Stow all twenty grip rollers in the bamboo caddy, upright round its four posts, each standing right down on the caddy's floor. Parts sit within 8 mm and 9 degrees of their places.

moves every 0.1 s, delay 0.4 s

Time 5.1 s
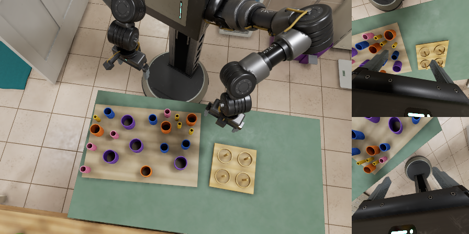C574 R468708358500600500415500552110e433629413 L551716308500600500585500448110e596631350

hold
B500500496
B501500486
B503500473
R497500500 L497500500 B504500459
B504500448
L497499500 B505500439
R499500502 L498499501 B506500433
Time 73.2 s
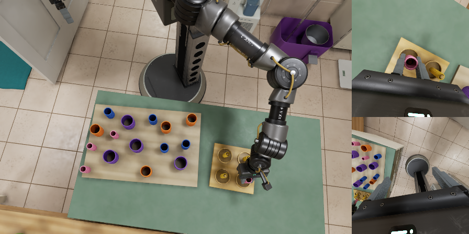C574 R411672397500600500459500591110e414593461 L586760254503592462400500492027e595669335

hold
hold
L500500500500500500515
L500500500500500500512
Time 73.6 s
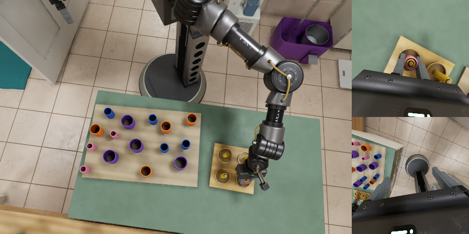C574 R411672397500600500459500591110e413593461 L586765254503592462400500492027e594671334

hold
hold
hold
hold
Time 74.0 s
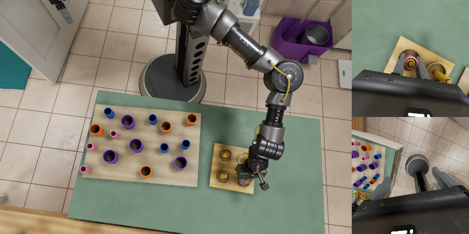C574 R411672397500600500459500591110e413593461 L586765254503592462400500492034e594671334

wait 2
L500489501
L500477501
L499467501
L495463502500501500505
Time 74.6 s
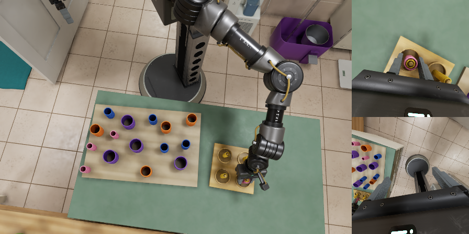C574 R411672397500600500459500591110e414593461 L586765254503592462400500492039e594672334

L482468505500505500500e506486506
L468477510500509500500e505491506
L458488512500514501500
L455496514500518500500
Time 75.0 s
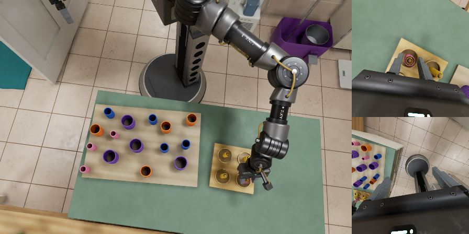C574 R411672397500600500459500591110e414593461 L586755254503592462400500492039e596667335

L453500515500520500500
L453501515500520501500e498500497
L454501515500520501500e497502496
L454500515501520500500e495503493
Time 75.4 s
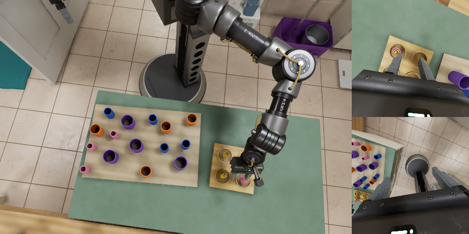C574 R411672397500600500459500591110e414593461 L573747258497592461400500507044e598661338

L454500515501520500500e493501490
L454501515500520501500
L454501515500519501500
L454500516500519500500
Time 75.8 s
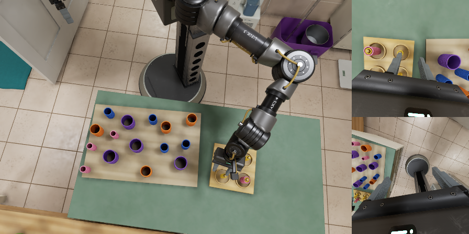C574 R411672397500600500459500591110e414593461 L553747264487592463406500535044e597661337

L454500516500520500500
L454500516500520501500e485501483
L455500516501520501500e483503482
L455500516501519500500
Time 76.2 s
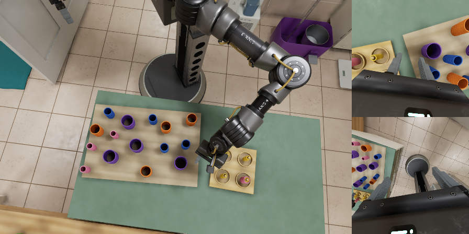C574 R411672397500600500459500591110e414593461 L534748271477592469420500559044e594661332

L454500516500519500500
L455500516500520500500
L456500516500520500500
L455500517500520501500
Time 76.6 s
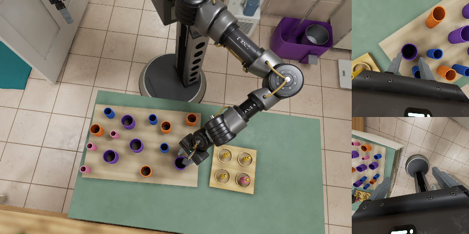C574 R411672397500600500459500591110e414593461 L516748277469592477439499580044e587661325

L454500517500520501500
L455500516500519500500
L456500516500519500500
L456500517500520500500
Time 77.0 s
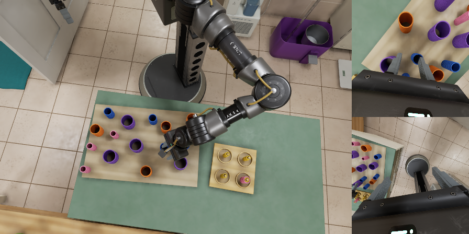C574 R411672397500600500459500591110e413593461 L497748284464592486464500593044e577660315

L456500517500520500500
L455500517500520500500
L456501516500519501500
L456502516500519501500
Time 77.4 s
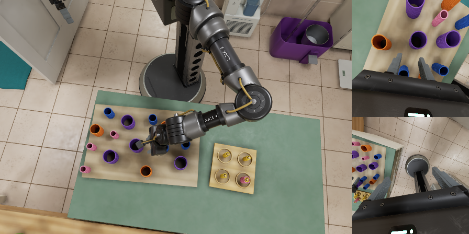C574 R411672397500600500459500591110e413593461 L479748291461592497491500600044e563659306

L457506516500519500500e451497488
L458509516500520500500
L462511514500520500500
L468512513500519500500
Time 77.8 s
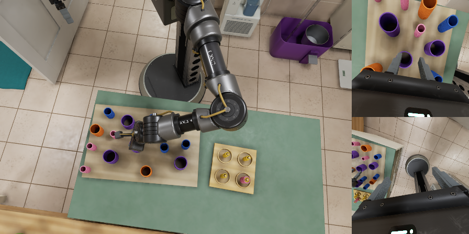C574 R411672397500600500459500591110e413593461 L461749298462592508519500598044e545659300

L477510510500516500500
L484506507500513501500
L493503503500507501500
L498501501
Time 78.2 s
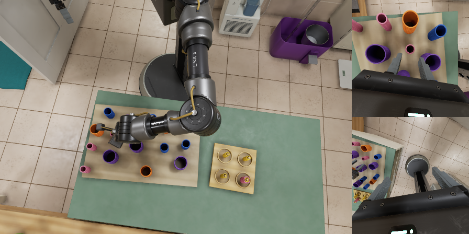C574 R411672397500600500459500591110e414593461 L444753304466592518546500589044e525658296

L500500501500500500500
hold
hold
L500513500
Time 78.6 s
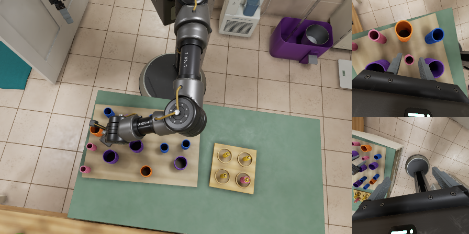C574 R411672397500600500459500591110e414593461 L438755306468592524559500581044e514659296

L500526500
L500530500
L500524500
L500513500
hold
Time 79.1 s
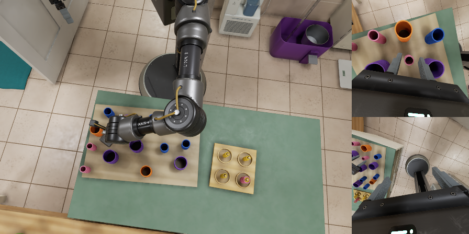C574 R411672397500600500459500591110e414593461 L438757307468592524559500581044e514660296

hold
L501500501500500500474
hold
hold
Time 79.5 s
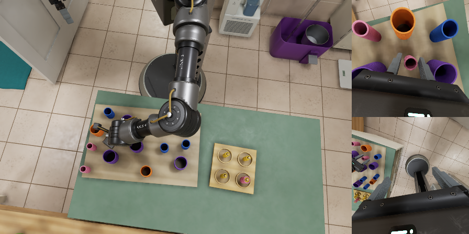C574 R411672397500600500459500591110e414593461 L438767307469592524559499581044e510665297

hold
hold
hold
hold
